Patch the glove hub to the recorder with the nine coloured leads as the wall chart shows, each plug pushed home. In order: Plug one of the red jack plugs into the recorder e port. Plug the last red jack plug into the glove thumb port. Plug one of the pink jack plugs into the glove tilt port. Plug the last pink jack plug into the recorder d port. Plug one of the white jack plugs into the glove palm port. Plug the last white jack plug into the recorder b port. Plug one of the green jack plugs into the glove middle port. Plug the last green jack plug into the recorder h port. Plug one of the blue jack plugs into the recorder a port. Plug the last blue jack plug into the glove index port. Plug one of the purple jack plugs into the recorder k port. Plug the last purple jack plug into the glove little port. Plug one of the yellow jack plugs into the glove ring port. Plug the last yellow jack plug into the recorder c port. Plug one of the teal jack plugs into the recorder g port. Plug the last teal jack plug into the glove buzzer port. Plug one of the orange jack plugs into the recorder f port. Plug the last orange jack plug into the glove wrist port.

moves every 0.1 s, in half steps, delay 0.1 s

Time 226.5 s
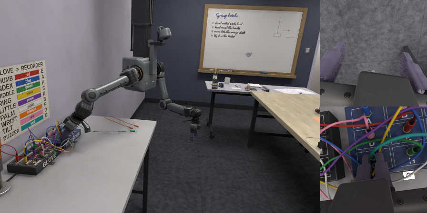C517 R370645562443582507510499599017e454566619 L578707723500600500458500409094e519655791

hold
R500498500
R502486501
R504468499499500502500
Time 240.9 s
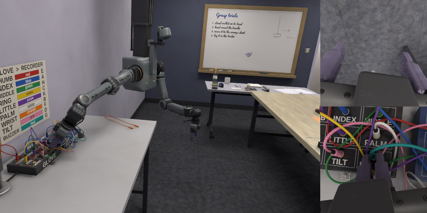C517 R366644533442581492485499599011e425580621 L578707722500600500458500409094e519654791

hold
R503510505
R501506503501500498512
hold
R501504503
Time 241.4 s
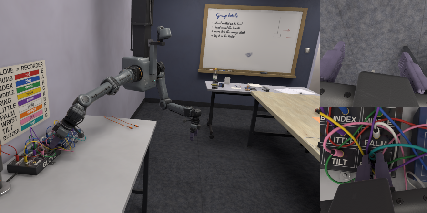C517 R366644533442581493485499599010e424581621 L578707723500600500458500409094e519655791

hold
hold
hold
hold
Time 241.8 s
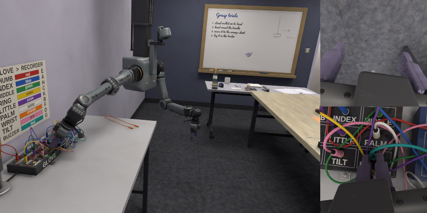C517 R366644533442581493485499599010e424581621 L578707723500600500458500409094e519654791

hold
R501500503500500500500
R501486503
R504468499499500502500
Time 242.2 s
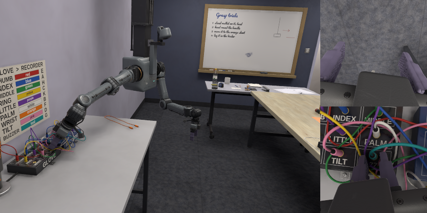C517 R366644533442581492485499599022e424581621 L578707723500600500458500409094e519654791

R512442496e499472497
R519422494501500498500e499462502
R522424491500502494500e495468503
R522438491501504490503e496482501
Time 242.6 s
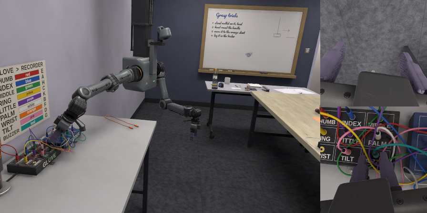C517 R369632532442581492485499599022e424575621 L579707723500600500458500409094e519655791

R516454495503506491500e503494499
R513468498502504494500e505496497
R509482499501502496500e504498501
hold
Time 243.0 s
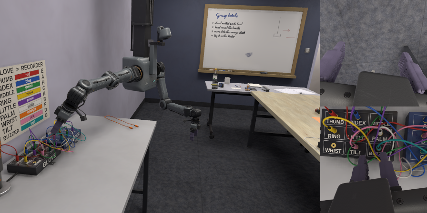C517 R373621531448585494488499599022e424572621 L579707723500600500458500409094e519655791

hold
hold
hold
hold
B498502500
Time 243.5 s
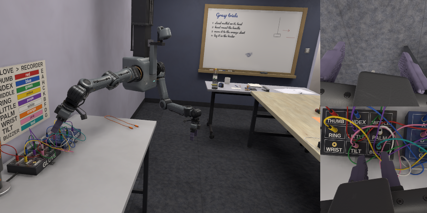C517 R373620531448585495488499599025e424572621 L579707723500600500458500409094e519655791

B491509500
R499502502 B481518500
B471528500
B463535500
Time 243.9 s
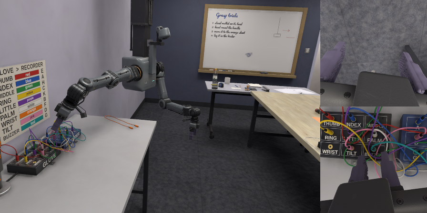C517 R372619534448585495488499599025e422572626 L577706726500600500458500409094e517655796

B459539500
B457541500
B458540500
B461537500
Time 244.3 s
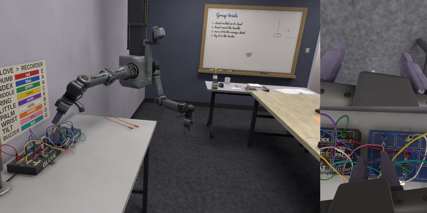C517 R362620558448585495488499599025e413572649 L568707751500600500458500409094e508655819

B467532500
B475524500
B484515500
hold
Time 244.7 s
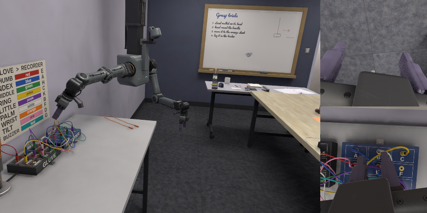C517 R354621580448585495488499599025e405572668 L559707772500600500458500409094e500655838

hold
hold
hold
hold
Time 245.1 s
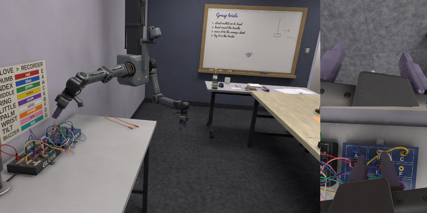C517 R354620579448585495488499599025e405572670 L560707771500600500458500409094e500655840

hold
hold
hold
hold
